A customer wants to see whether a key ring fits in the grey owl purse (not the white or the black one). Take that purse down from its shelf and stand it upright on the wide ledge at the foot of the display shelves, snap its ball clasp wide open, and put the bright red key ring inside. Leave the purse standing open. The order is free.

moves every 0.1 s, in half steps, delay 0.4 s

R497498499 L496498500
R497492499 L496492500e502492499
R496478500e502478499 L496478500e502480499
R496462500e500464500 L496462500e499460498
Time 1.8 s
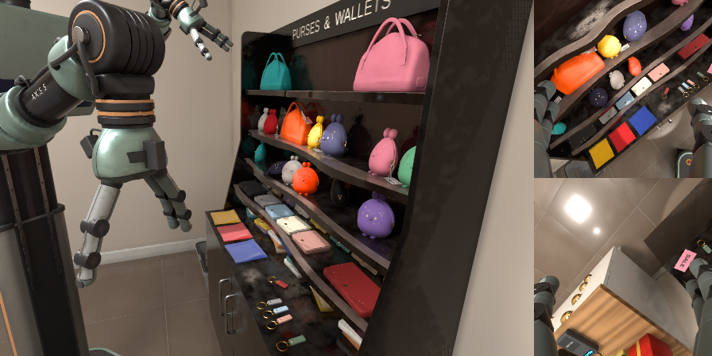C516 R461548338500600500542500591126t500425646i512574647m488574647e392515369 L462471510570571503471532410126t500575645i512426647m488426647e389445580

R496452500e502454499 L496452500e494446496
R496452500e502452499 L496452500e497448497
R497462499e500458500 L496460500e509464500
R497478499e500474500 L497478499e512482501
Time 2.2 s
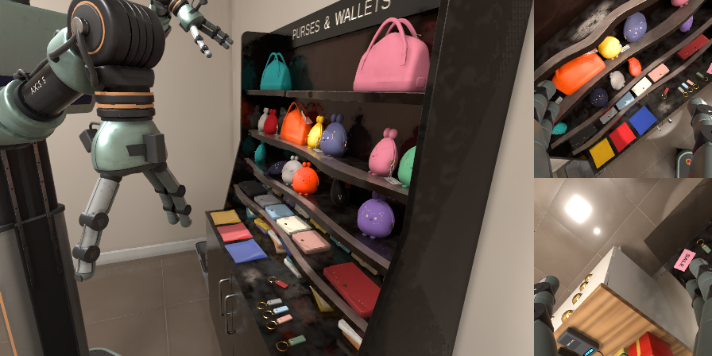C516 R461543338500600500542500591126t500425646i512574647m488574647e392511369 L462467510570571503471532410126t500575645i512426647m488426647e389441580

hold
hold
hold
hold
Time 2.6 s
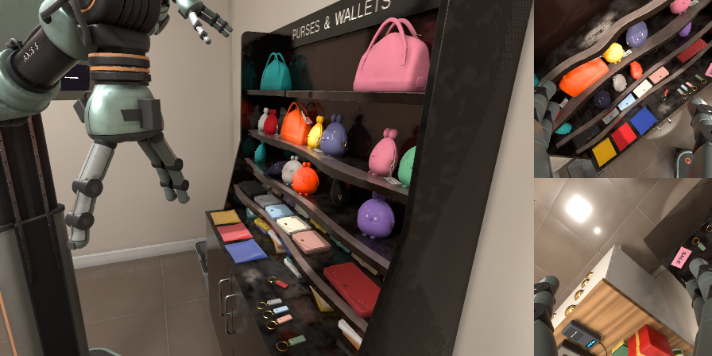C516 R461535338500600500542500591126t500425646i512574647m488574647e392503369 L462459510570571503471532410126t500575645i512426647m488426647e390433580

hold
L498502501497496503500
L503510501491492510500t500499500i500501500m500501500
L509524500485486522500
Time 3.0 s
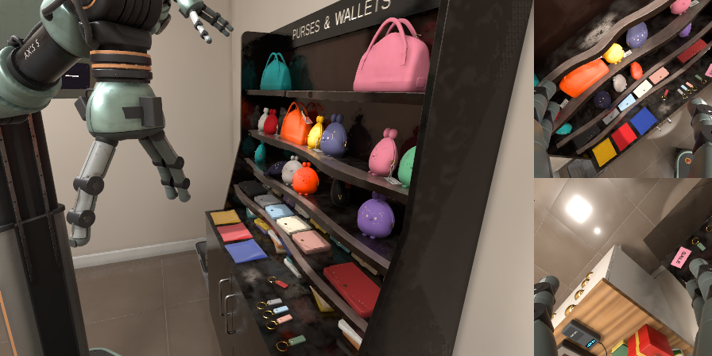C516 R461536338500600500542500591126t500425646i512574647m488574647e392503369 L462459510570571503471532410126t500575645i512426647m488426647e390433580

L515536500479478531500
L520546500473470538500t500495501i500503501m500503501
L522552499466462543500t500499500i500501500m500501500
L522554499466458543500t500495502i500504502m500504502
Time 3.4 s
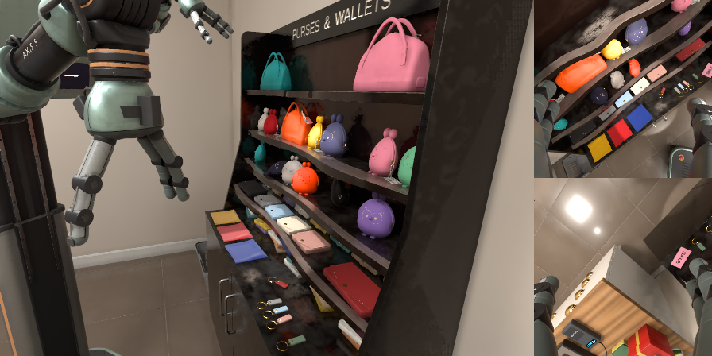C516 R461536338500600500542500591126t500425646i512574647m488574647e392503369 L463462510564577502474524407126t500574646i512427647m488427647e391432579

R496498502 L522554501468456542500t500500499i500501499m500501499
L520554500472454541500t500495501i500503501m500503501
L520554500474450540500t500500499i500501499m500501499
L520554500476448539500t500497501i500502501m500502501
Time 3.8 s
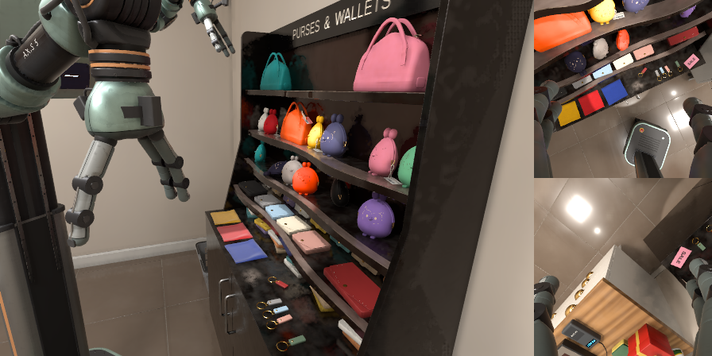C516 R461536338500600500542500591126t500425646i512574647m488574647e392503369 L468473510539592496496498400126t500572646i512429647m488429647e400431576

L520554500477448536500t500491502i500507502m500507502
L521556504478446536500t500499500i500501500m500501500
L520556506480444535500t500495501i500504501m500504501
L518558507484442533500t500504499i500497499m500497499
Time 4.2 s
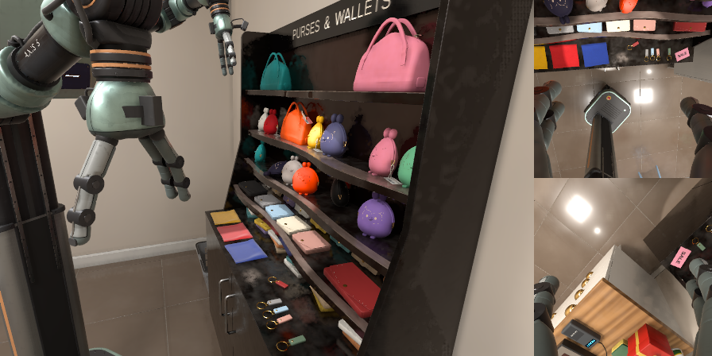C516 R461536338500600500542500591126t500425646i512574647m488574647e392503369 L472485509512598486534483408120t500569646i512431647m488431647e408432574

L517558508486442532500t500494501i500503501m500503501
L515558509488440532500t500503498i500499498m500499498
L515558509488440532500t500497500i500501500m500501500
L513556510489440531500t500489501i500508501m500508501
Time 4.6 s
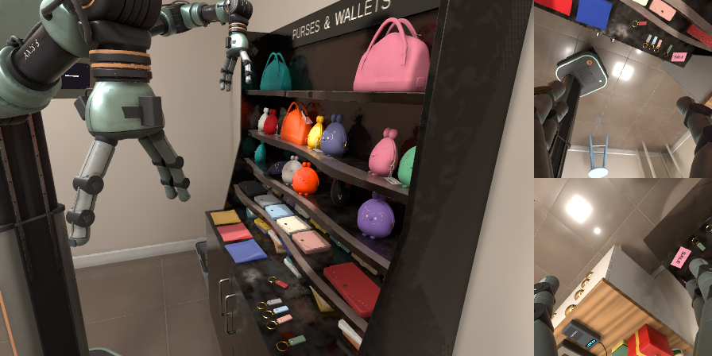C516 R461536338500600500542500591126t500425646i512574647m488574647e392503369 L477498510495596473572485433112t500564648i512435648m488435648e415437572

L514556511491440530500t500501499i500499499m500499499
L510554509493440529500t500496500i500503500m500503500
L507552506493438529500t500506498i500497498m500497498
L503548501493438529500t500499500i500501500m500501500
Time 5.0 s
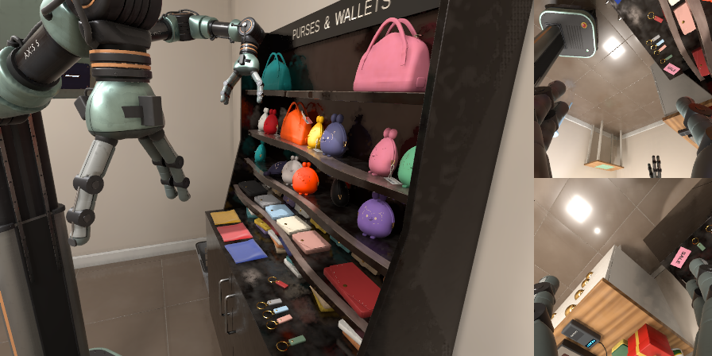C516 R461536338500600500542500591126t500425646i512574647m488574647e392503369 L481510512487591460596501471108t500561647i512436648m488436648e419444573

L500544496493438529500t500490500i500507501m500507501
L503542492491438530500t500499500i500500499m500500499
L506538489490438528500t500494500i500505500m500505500
L509536490490436528500t500506499i500499499m500499499
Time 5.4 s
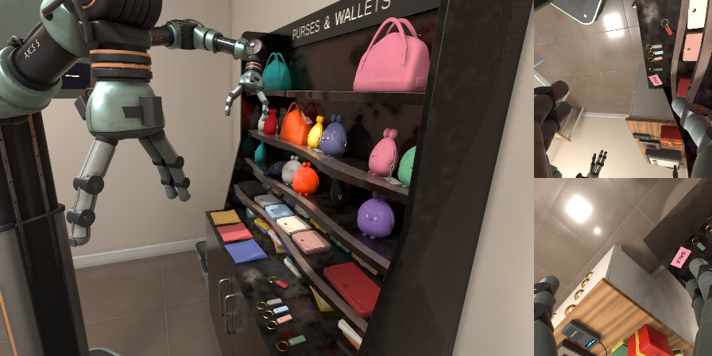C516 R461536338500600500542500591126t500425646i512574647m488574647e392503369 L484521513487586451598520510106t500561647i512438647m488438647e420450573

L510536487490436526500t500499499i500502500m500502500
L510536489488438527500t500491500i500508501m500508501
L509536490486440528500t500499500i500501500m500501500
L508538488482440530500t500494500i500505500m500505500e484548507
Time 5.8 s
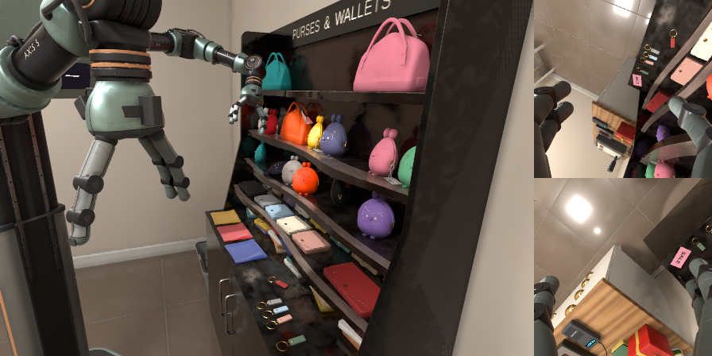C516 R461536338500600500542500591126t500425646i512574647m488574647e392503369 L486530511494580441577541548097t500556647i512441647m488441647e420458575

L508536483480440529500t500504499i500498499m500498499e479566507
L507538482475442528500t500497500i500503500m500503500e476570504
L505538482473444529500t500502499i500500499m500500499e471566499
L504538489470446531500t500503499i500500499m500500499
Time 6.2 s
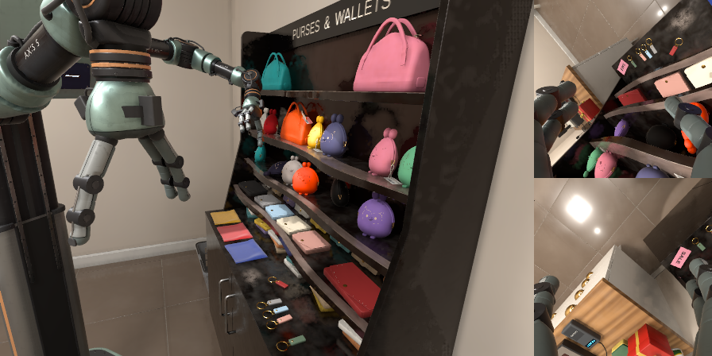C516 R461536338500600500542500591126t500425646i512574647m488574647e392503369 L491540508508573432533562571091t500553647i512445648m488445648e417470577

L504534498465448530500t500503499i500498499m500498499
L505534511463450531500i500499500m500499500
L507532521462452532500i500501500m500501500
L508534529462452532500t500499500
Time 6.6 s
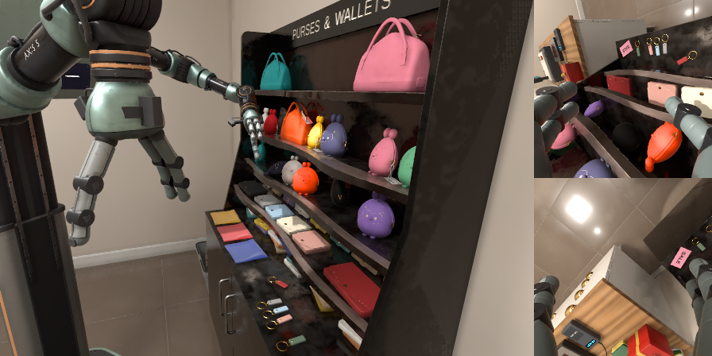C516 R461536338500600500542500591126t500425646i512574647m488574647e392503369 L493547504520564426494576565089t500553646i512447647m488447647e413481578

L509534535466452532500i500501500m500501500
L509536542469448533500t500495500i500503500m500503500
L508534544470448535500t500498500
L506534548473448538500t500494501i500506501m500506501
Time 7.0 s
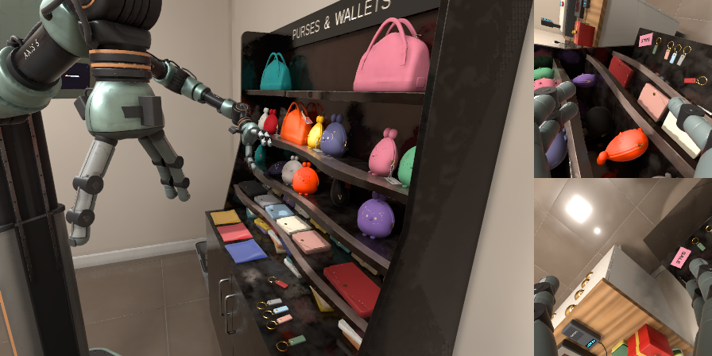C516 R461536338500600500542500591126t500425646i512574647m488574647e392503369 L496555508537548420453583529092t500555645i512446647m488446647e406494577

L504532549476448539500t500499500i500502500m500502500
L502530549479450537500t500496500i500505500m500505500
L500528550481452537500t500501500i500500499m500500499
L501522548484456533500t500497500i500504500m500504500
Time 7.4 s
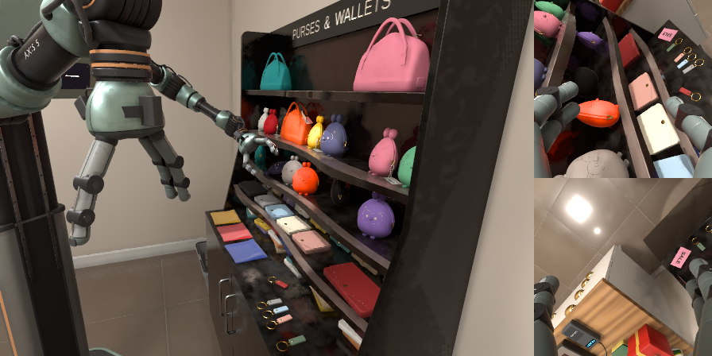C516 R461536338500600500542500591126t500425646i512574647m488574647e392503369 L499563517554543428429569488085t500552645i512449647m488449647e401498577

L500514539488464527500t500501500i500499500m500499500
L498506525494476516500
L497500512497486508500i500498500m500498500
hold
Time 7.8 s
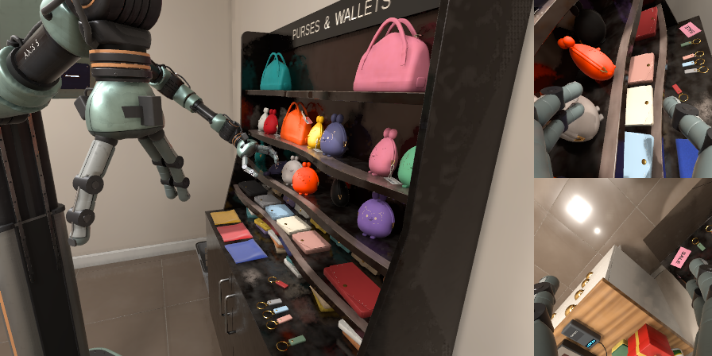C516 R461536338500600500542500591126t500425646i512574647m488574647e392503369 L501570528564550442423544453081t500550646i512452646m488452646e400495578

hold
hold
hold
hold
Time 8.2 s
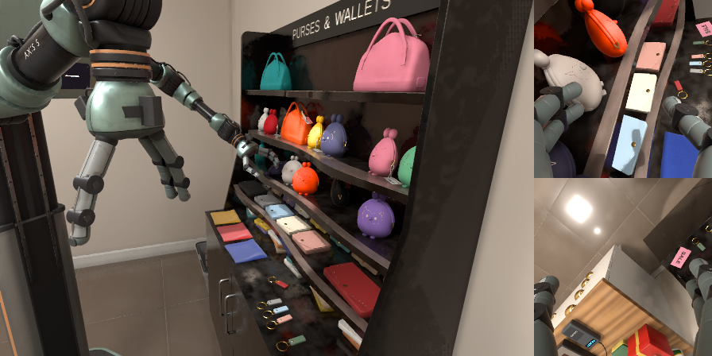C516 R461536338500600500542500591126t500425646i512574647m488574647e392503369 L502572532567553448427536442081t500550646i512452647m488452647e400493579

L496496502500498500500
L499496503499490503500
L502498504496478506500
L505500507492468508500
L504500509491460508500
L501498513489456509500
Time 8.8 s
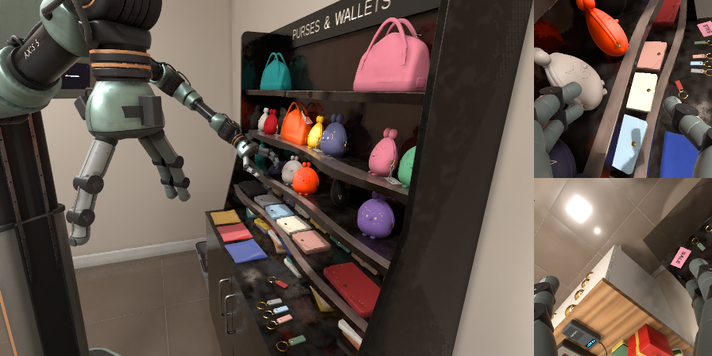C516 R461536338500600500542500591126t500425646i512574647m488574647e392503369 L502572532567554449427536441082t500550646i512451647m488451647e400493579

L496498515488454507500
L493498514488456507500
L490496513489462505500
L490496511493472503500
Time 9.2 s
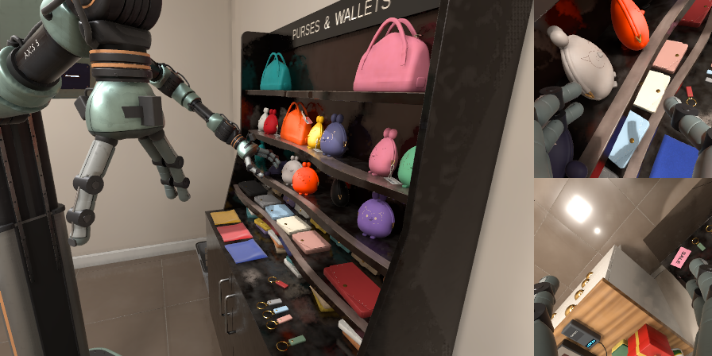C516 R461536338500600500542500591126t500425646i512574647m488574647e392503369 L504573535576556466445526421082t500550645i512451647m488451647e399494579

L492496508496484502500
L495496502
L496496500500498500500
hold
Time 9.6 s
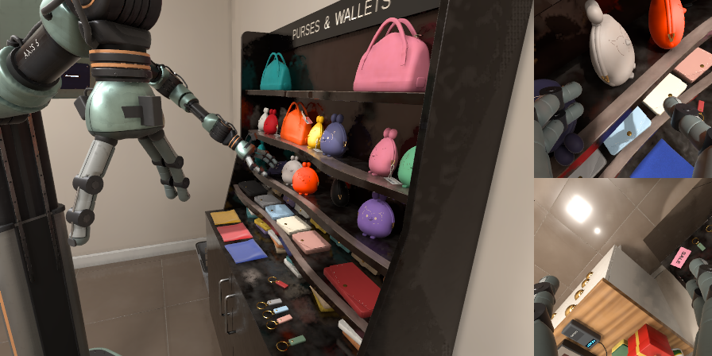C516 R461536338500600500542500591126t500425646i512574647m488574647e392503369 L504573537580557482466518408082t500550645i512451647m488451647e398496579

hold
hold
hold
L512502497498502496500
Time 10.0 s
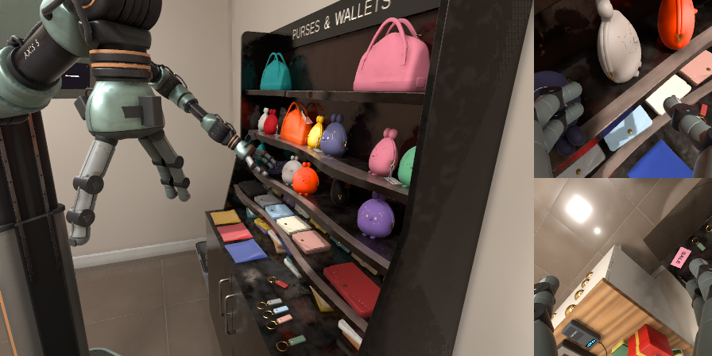C516 R461536338500600500542500591126t500425646i512574647m488574647e392503369 L503573538581557486471517406082t500550645i512451647m488451647e397496579

L531510491499504494500
L545516487499504492500
L548516485
L549518487500502496500
L546516486
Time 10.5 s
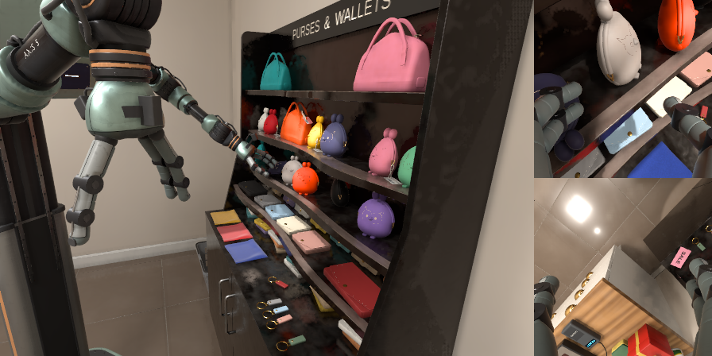C516 R461536338500600500542500591126t500425646i512574647m488574647e392503369 L507575537582556484470517406082t500550645i512451647m488451647e395503576

L539514489
L533510490
L525506493
L519502494500500500500
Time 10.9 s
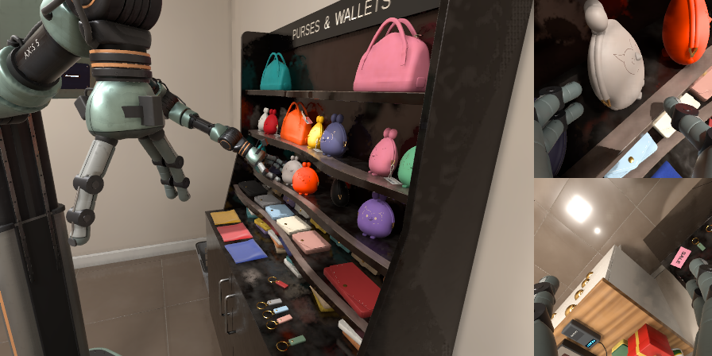C516 R461536338500600500542500591126t500425646i512574647m488574647e392503369 L518579535583553483469517406082t500550645i512451647m488451647e397518565

L507500497
hold
hold
L497496499
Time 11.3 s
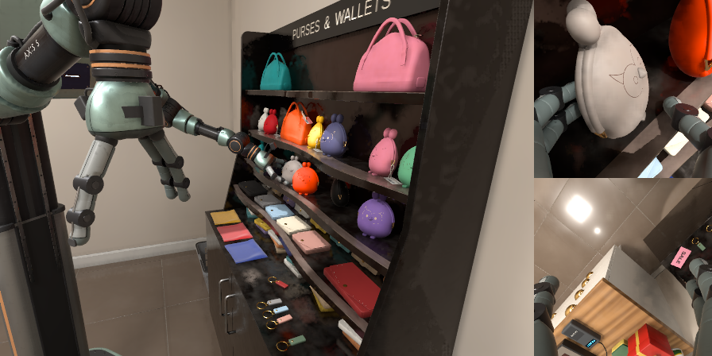C516 R461536338500600500542500591126t500425646i512574647m488574647e392503369 L524581533583553483469517406082t500550645i512451647m488451647e402523558

hold
L497496499
hold
hold
L495494498
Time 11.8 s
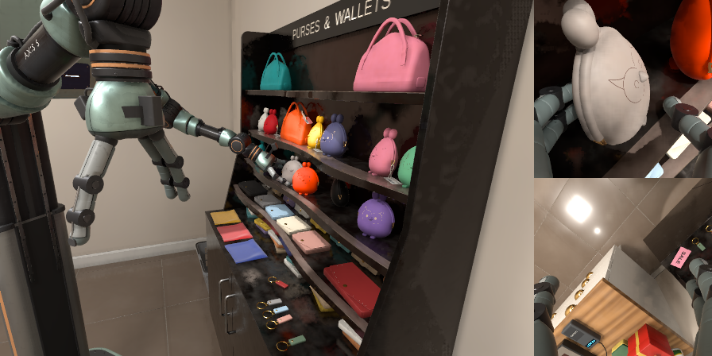C516 R461536338500600500542500591126t500425646i512574647m488574647e392503369 L525581533583553483469517406082t500550645i512451647m488451647e402523557

L493492499
hold
hold
hold
L499500498t500499500i500501500m500501500
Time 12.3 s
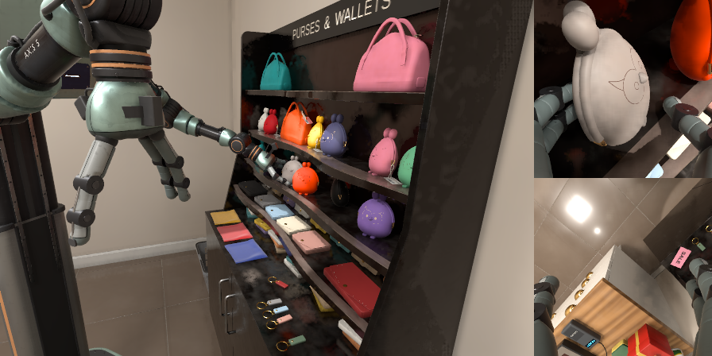C516 R461536338500600500542500591126t500425646i512574647m488574647e392503369 L525581533583553483469517406082t500550645i512451647m488451647e402523558

L500502500t500493500i500504500m500504500
Lt500496500
L497498499t500489500i500511500m500511500
Li500512500m500512500
Lt500492500i500512500m500512500
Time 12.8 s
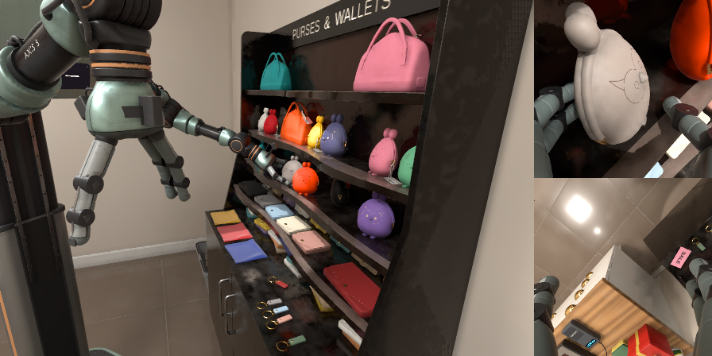C516 R461536338500600500542500591126t500425646i512574647m488574647e392503369 L525581533583553483469518406082t500550645i512451647m488451647e402523558

Lt500489500i500503500m500512500
Lt500488500i500497500m500512500
Lt500501500m500512500
Lt500497499i500506499m500503499
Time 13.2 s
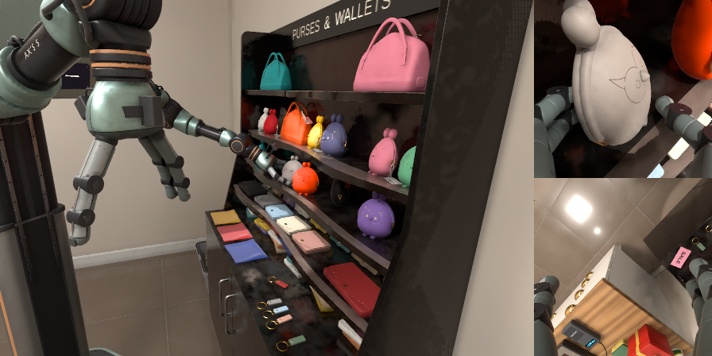C516 R461536338500600500542500591126t500425646i512574647m488574647e392503369 L525581533583553483469517406060t500539646i512462647m488462647e402524557

Lt500488496i500513498m500510497
Lt500476494i500518497m500512496
Lt500475493i500517497m500515496
Li500518497m500515496
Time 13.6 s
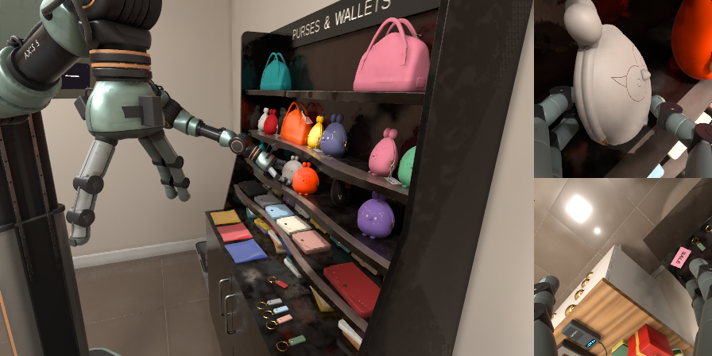C516 R461536338500600500542500591126t500425646i512574647m488574647e392503369 L525581533583553483469517406054t500536646i512461647m488471647e402524557

L495494498m500516496
R501498506503504497500t500504501i500497501m500497501 L484490494
R506500513505510496500t500503500i500497500m500497500 L468488488
R510500522508516494500t500505502i500496502m500496502 L446488482
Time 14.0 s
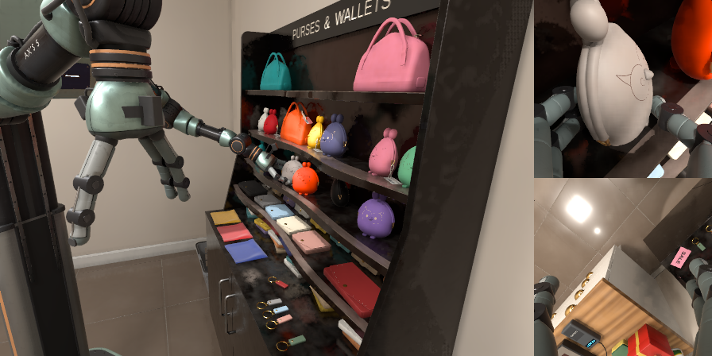C516 R461536338500600500542500591126t500425646i512574647m488574647e392503369 L525581533583553483469517406049t500534645i512464646m488471646e402524557

R513500529512520493500t500513504i500490503m500490503 L429490477501500502500
R517500538516526491500t500503499i500497499m500497499 L413488470
R522500545520532491500t500500498i500495498m500495498 L404484461500502504500
R523498549523536492500t500497497i500502498m500502498 L411478445500506504500
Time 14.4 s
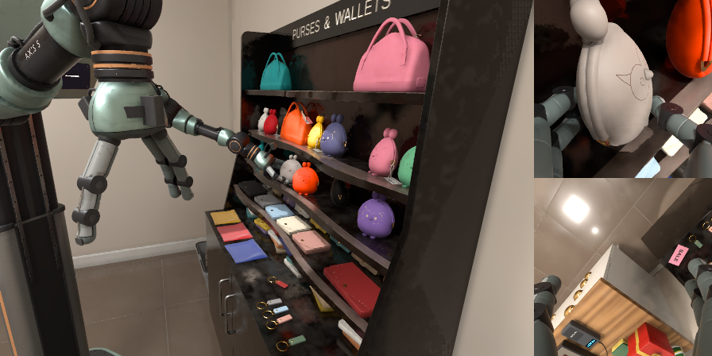C516 R462536339501600502545498589126t500428646i512572647m488572647e392503370 L522580532583553483469518406049t500534645i512464646m488471646e400522559

R522496549524536494500t500502499i500498499m500498499 L424474426499514503500
R518494547524534494500i500496499m500496499 L452472405498524501500
R516492547524534496500t500508500i500492500m500492500 L476470390498532501500
R514492546528534499500t500504500i500496500m500496500 L489468380498536501500
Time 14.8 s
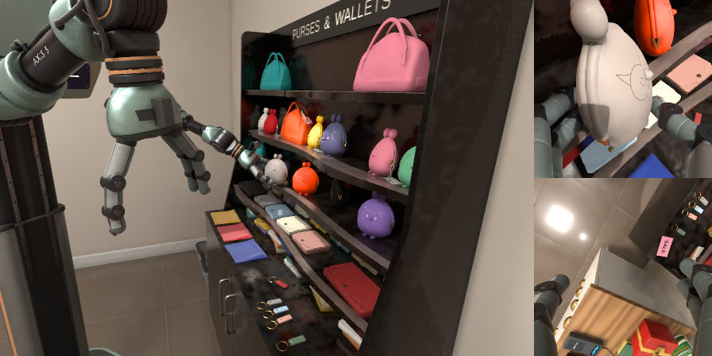C516 R467536348508599511560486579114t500434647i512565648m488565648e393504371 L506579526582555482468518407049t500534645i512464646m488471646e391516568

R514490546529532501500t500506500i500495500m500495500 L491468380498538501500
R513488545528532503500t500507500i500495500m500495500 L488466378497538499500
R513484545528532505500t500508500i500492500m500492500 L488464378497538499500
R512482543528532505500t500508500i500495500m500495500 L487466381498538501500
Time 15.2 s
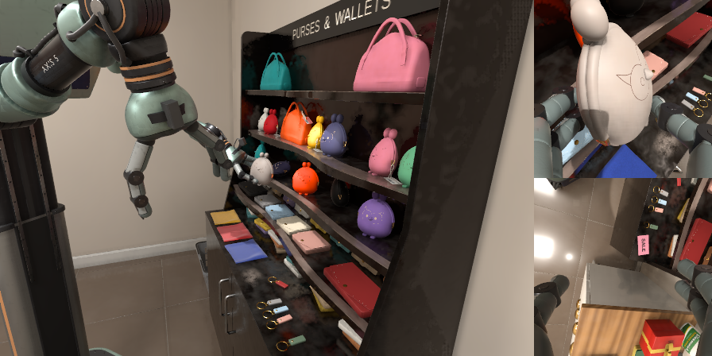C516 R472535359516595525577472557107t500437646i512561647m488561647e393505373 L495573507578555470454517413049t500534645i512464646m488471646e386518568

R512482543530532504500t500507500i500495500m500495500 L489468380498538501500
R517480543530532504500t500506500i500495500m500495500 L490468378497538499500
R518478540530530504500t500506499i500495500m500495500 L491468380497538499500
R517476538531528506500t500506499i500495500m500495500 L491466380498538501500
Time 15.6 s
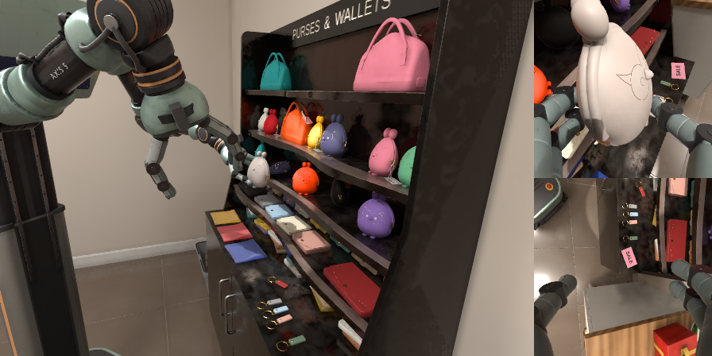C516 R476532370523588541590465527090t500446646i512553647m488553647e393506375 L493566478565555448431515429049t500534645i512464646m488471646e388533550

R513476536530528509500t500506500i500495500m500495500 L492468381498536501500
R512474536533528510500t500505500i500495500m500495500 L491466380497536499500
R511474535533526510500t500506500i500492500m500492500 L490468382497536499500
R510472533533524512500t500504500i500495500m500495500 L491466380498536501500
